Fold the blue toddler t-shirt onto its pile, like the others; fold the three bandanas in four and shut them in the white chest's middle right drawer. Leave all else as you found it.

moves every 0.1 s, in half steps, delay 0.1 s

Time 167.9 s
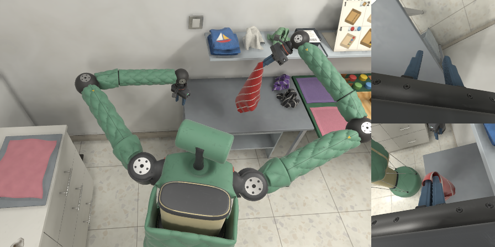C553 R602735524430571500494495600002e698738421 L501816526500600499422500562040e378751499

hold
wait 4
R497496498500496500500 L501494498501504494500
R497496498499492497500 L507492497504506490500
R495496497500486496500e485490528 L511488497505510484500
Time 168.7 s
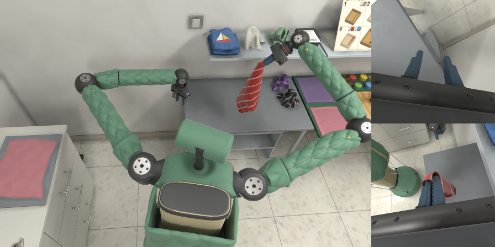C553 R602735524430571499493495600002e698738422 L502816526501600499423501563040e377751498

R496496495501482494500 L517484496508514479500
R496496495501480494500 L519484495509516477500
R497496493501478494500 L522484495507516476500
R496496495503480495500 L524484496506514478500
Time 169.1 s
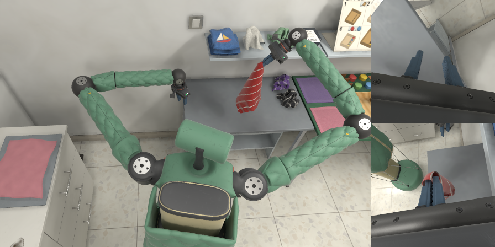C553 R602735523433574491481495598002e695736426 L505814526515599504430508571040e373754496

R495496497503480495500 L524484496506514478500
R498494496501480494500e481488531 L525484494507516476500
R496494495501480494500 L525486494507516476500
R496494495501478494500 L526482495507516476500
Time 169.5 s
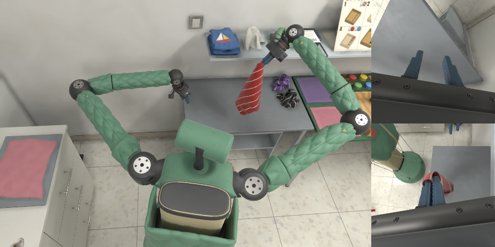C553 R602735523438576482466494594002e693734430 L509811525532595506440515579040e369759494

R498498496501480494500 L526482495507514476500
R498498496501480494500 L529484495507514476500e494522499
R496496495503480495500 L530484493506516478500e499520502
R496496495503478495500 L533482492507516476500e502524504
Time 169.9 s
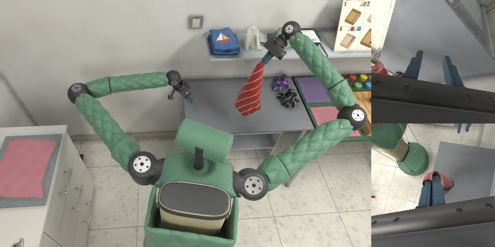C553 R602735522445579474452495587002e690733435 L515808524548588506453520586040e366763492

R499498494501478494500 L532484494507516476500
R498496496501480494500 L531482496509514477500
R498496496503480495500e480492528 L532484494510510476500
R498496496505478496500 L534482495512508477500
